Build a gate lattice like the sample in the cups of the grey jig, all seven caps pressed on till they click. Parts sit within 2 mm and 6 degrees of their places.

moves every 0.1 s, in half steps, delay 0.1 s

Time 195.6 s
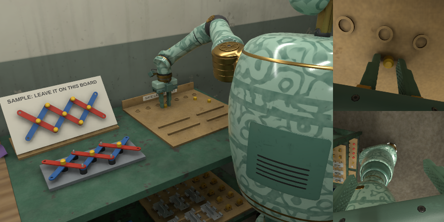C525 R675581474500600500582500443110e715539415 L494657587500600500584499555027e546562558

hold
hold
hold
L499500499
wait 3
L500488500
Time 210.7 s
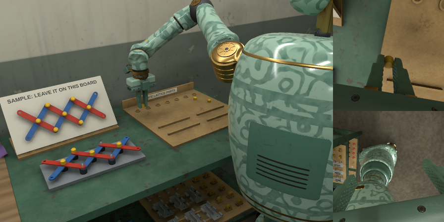C525 R675581474500600500582500443110e715539415 L469641549501600500584499555016e529545552

L455500404
L454500406
L454500406e437508477
L455500404
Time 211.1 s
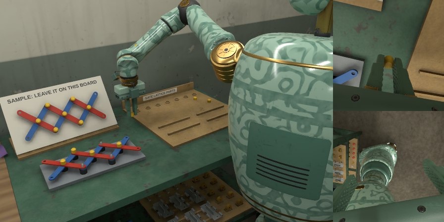C525 R675581474500600500582500443110e715539415 L460641529501600500584499555016e517546549

L455500404
L454500406
L453500407
L453500404
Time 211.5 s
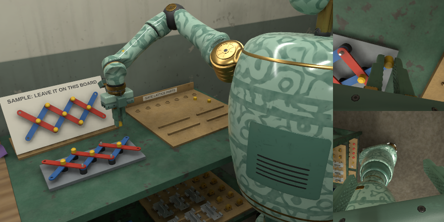C525 R675581474500600500582500443110e715539415 L451641509501600500584499555016e503550543

L454500406
L453500404
L454500406
L455498404
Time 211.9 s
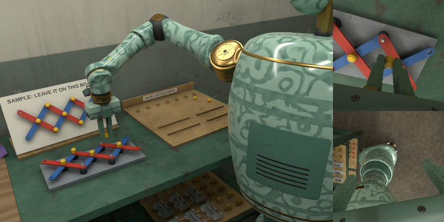C525 R675581474500600500582500443110e715539415 L441641490501600500584499555016e490558534

L455498404
L457500406
L464508419
L470516434
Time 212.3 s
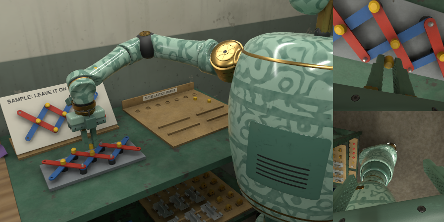C525 R675581474500600500582500443110e715539415 L432641470501600500584499555016e479571523

L482522461
L492526486
L499522499
L500514500
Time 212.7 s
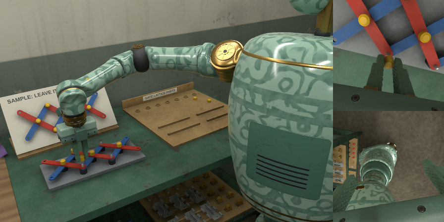C525 R675581474500600500582500443110e715539415 L428645461501600500584499555016e475579515

L500506500
L500502500
hold
hold
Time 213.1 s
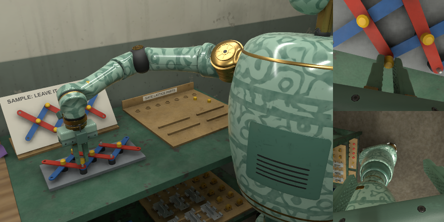C525 R675581474500600500582500443110e715539415 L428647461500600500584500555016e475579515

L499502499
L500504497
L500506497
L501506499
L500506500
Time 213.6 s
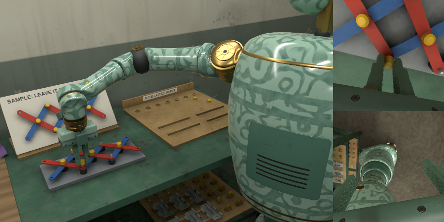C525 R675581474500600500582500443110e715539415 L428648460500600500584500555016e474579514

L500506500
L500506500
L500508500
L500508500
